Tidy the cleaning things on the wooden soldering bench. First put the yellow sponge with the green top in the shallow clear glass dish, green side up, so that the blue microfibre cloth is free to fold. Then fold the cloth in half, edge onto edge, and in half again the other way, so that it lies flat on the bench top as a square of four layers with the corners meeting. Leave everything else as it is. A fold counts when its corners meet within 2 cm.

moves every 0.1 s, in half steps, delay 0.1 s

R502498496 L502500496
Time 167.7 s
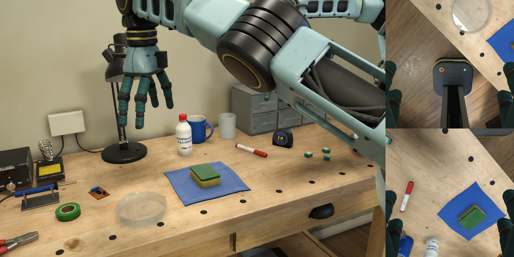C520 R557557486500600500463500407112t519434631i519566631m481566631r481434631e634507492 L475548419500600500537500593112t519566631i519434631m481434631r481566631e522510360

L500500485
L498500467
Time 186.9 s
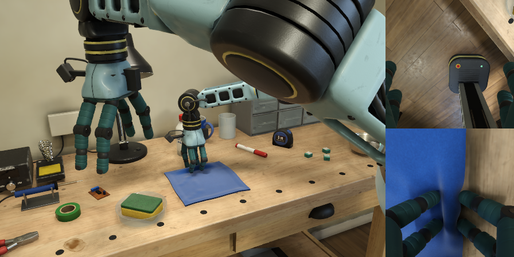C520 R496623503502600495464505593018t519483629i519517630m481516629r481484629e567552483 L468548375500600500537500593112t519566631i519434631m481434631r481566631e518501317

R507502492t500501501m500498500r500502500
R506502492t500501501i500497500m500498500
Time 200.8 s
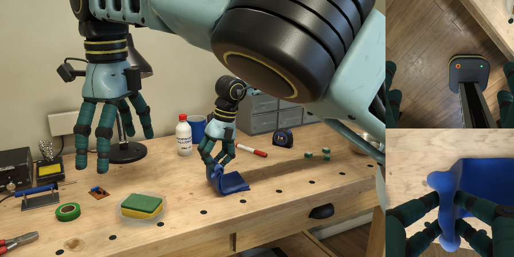C520 R510606472477597491590524535007t519487630i519511629m481511629r481488630e595543502 L468548375500600500537500593112t519566631i519434631m481434631r481566631e518501317

R512504503495500511500
R524510505493500523500
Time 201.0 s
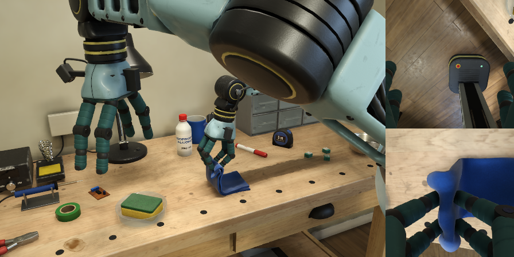C520 R510606472478597491590524535007t519487630i519511629m481511629r481488630e595543502 L468548375500600500537500593112t519566631i519434631m481434631r481566631e518501317

R533516509488500534500
R537518511486500540500
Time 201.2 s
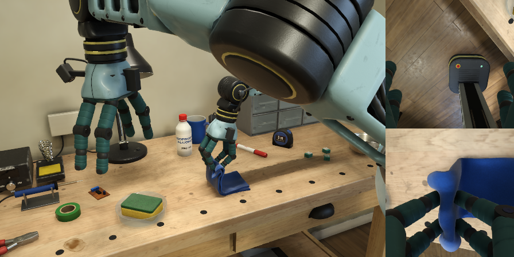C520 R511607473473596489589529535007t519487630i519511629m481511629r481488630e599544503 L468548375500600500537500593112t519566631i519434631m481434631r481566631e518501317

R534520512484498539500
R532522511485498537500
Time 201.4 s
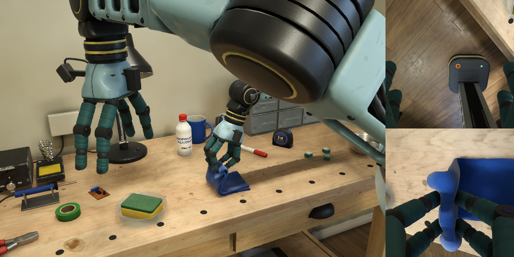C520 R514608474462592486585540534007t519487630i519511629m481511629r481488630e607545504 L468548375500600500537500593112t519566631i519434631m481434631r481566631e518501317

R533526509489500526500
R535530510
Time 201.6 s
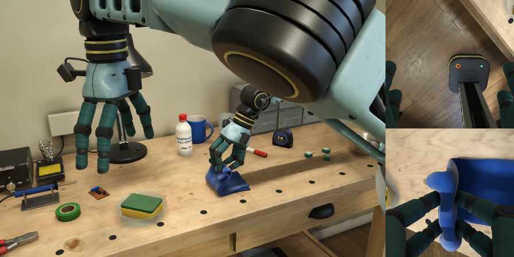C520 R517610475453586481580551532007t519487630i519511629m481511629r481488630e615547505 L468548375500600500537500593112t519566631i519434631m481434631r481566631e518501317

R535534510
R529532510r500505499
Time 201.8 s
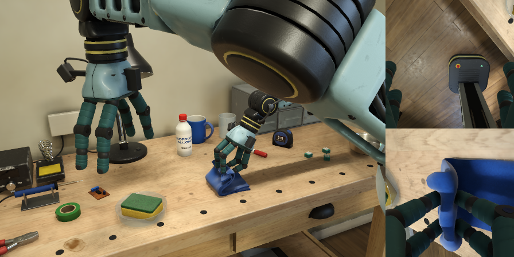C520 R519612476448583480577556531007t519487630i519511629m481511629r481488630e620547504 L468548375500600500537500593112t519566631i519434631m481434631r481566631e518501317

R519522506t500499500i500501500m500501500r500501500
Rt500494501i500507501m500507501r500494501
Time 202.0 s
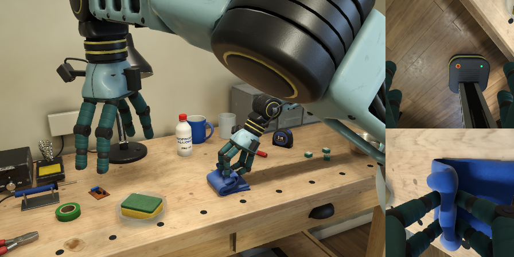C520 R522615477447582479577557530007t519487630i519511629m481511629r481488630e623548504 L468548375500600500537500593112t519566631i519434631m481434631r481566631e518501317

Rt500490501i500512502m500511502r500489501
Rt500491501i500512502m500511502r500489501
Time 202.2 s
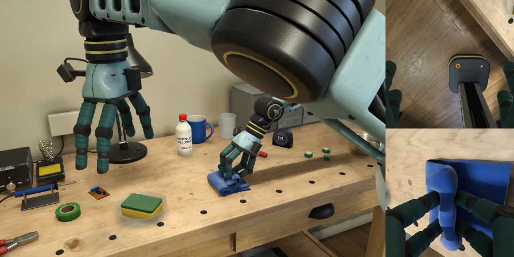C520 R523617477447582479577557530010t519486630i519512629m481513630r481487630e623548504 L468548375500600500537500593112t519566631i519434631m481434631r481566631e518501317

Ri500508501m500508501
Rm500504500
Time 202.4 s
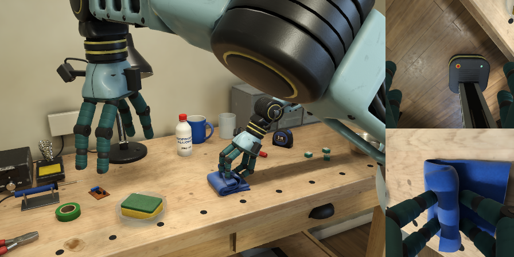C520 R523617477447583479577556530024t519479631i519520631m481519631r481480631e623548504 L468548375500600500537500593112t519566631i519434631m481434631r481566631e518501317

Ri500501500r500499500
hold
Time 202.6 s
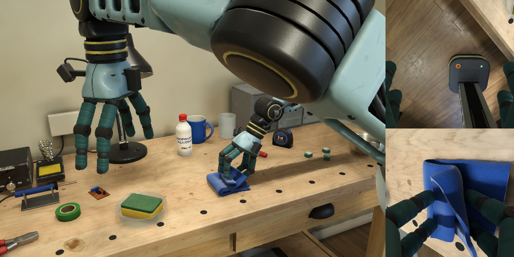C520 R523617477447583479577556530030t519477631i519523631m481523631r481477631e623548504 L468548375500600500537500593112t519566631i519434631m481434631r481566631e518501317

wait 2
R516492504505500489500
R530486510509500478500
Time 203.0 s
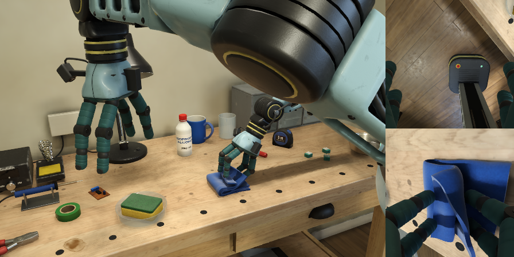C520 R523617477448583479577556530030t519477631i519523631m481523631r481477631e623548504 L468548375500600500537500593112t519566631i519434631m481434631r481566631e518501317

R543480516513500469500
R546478515514500465500t500494500i500506500m500506500r500494500
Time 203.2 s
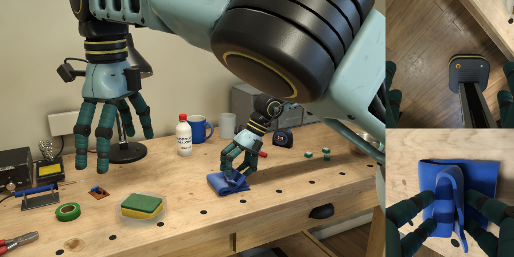C520 R526616478454587482581550532030t519477631i519523631m481523631r481477631e624547504 L468548375500600500537500593112t519566631i519434631m481434631r481566631e518501317

R540476512515498463500t500491500i500509500m500509500r500491500
R531474508513498462500
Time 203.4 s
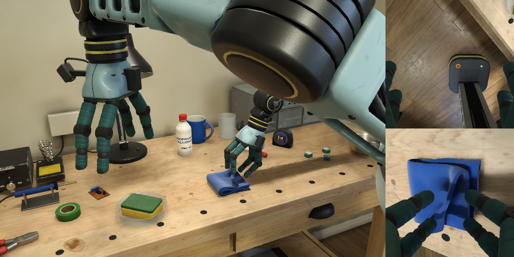C520 R530614480462592486585540534035t519474631i519525631m481525631r481475631e624546504 L468548375500600500537500593112t519566631i519434631m481434631r481566631e518501317

R516466504513500462500
R498460499513500462500
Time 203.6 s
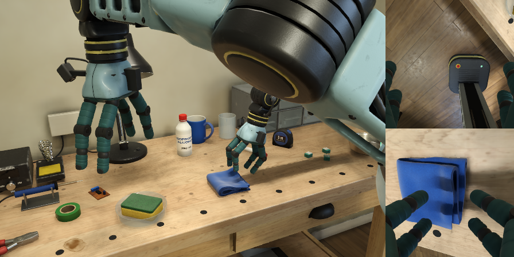C520 R533612481472596489589530536046t519469631i519531631m481531631r481470631e622546504 L468548375500600500537500593112t519566631i519434631m481434631r481566631e518501317

R476460496516500461500e400484500
R456466497515500463500e379482494
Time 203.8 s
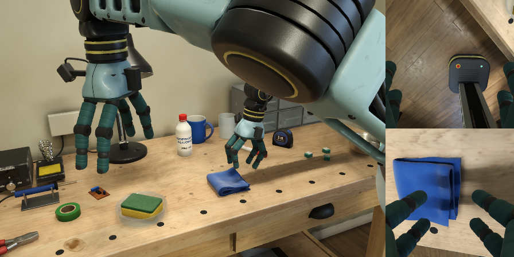C520 R533609481483598493591519536048t519468631i519532631m481532631r481468631e617545505 L468548375500600500537500593112t519566631i519434631m481434631r481566631e518501317

R438484498512500470500
R433506501508500480500
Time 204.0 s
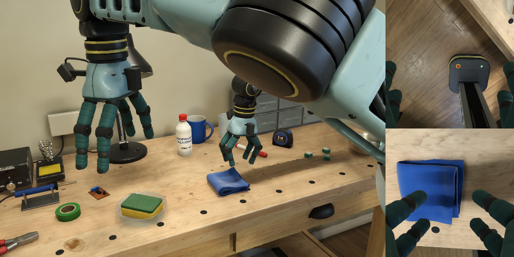C520 R529606481494600497593507537048t519468631i519532631m481532631r481468631e608544504 L468548375500600500537500593112t519566631i519434631m481434631r481566631e518501317

R446526500
R466540499503500497500
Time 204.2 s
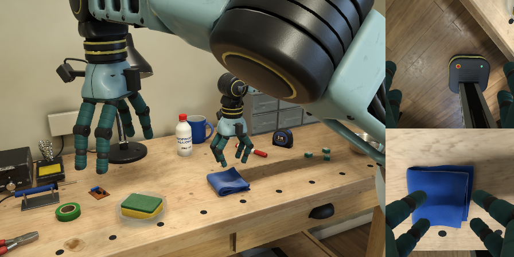C520 R523607481500600499593501537048t519468631i519532631m481532631r481468631e599543503 L468548375500600500537500593112t519566631i519434631m481434631r481566631e518501317

R486546498
R496550500
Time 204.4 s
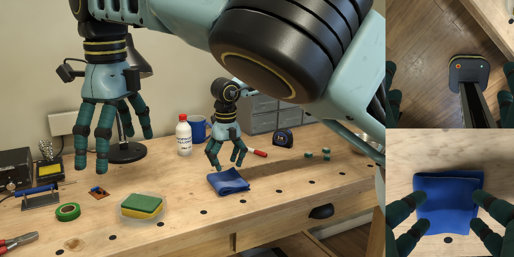C520 R520611481501600500593499537048t519468631i519532631m481532631r481468631e594544501 L468548375500600500537500593112t519566631i519434631m481434631r481566631e518501317

R500548500
R501544498
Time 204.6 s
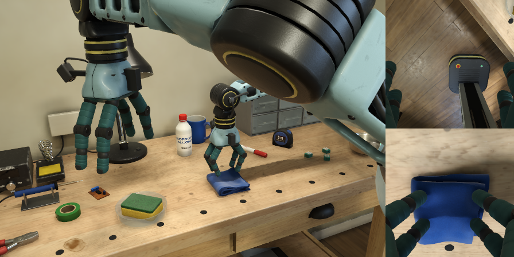C520 R520615481501600500593499537048t519468631i519532631m481532631r481468631e593546501 L468548375500600500537500593112t519566631i519434631m481434631r481566631e518501317

R501528498
hold
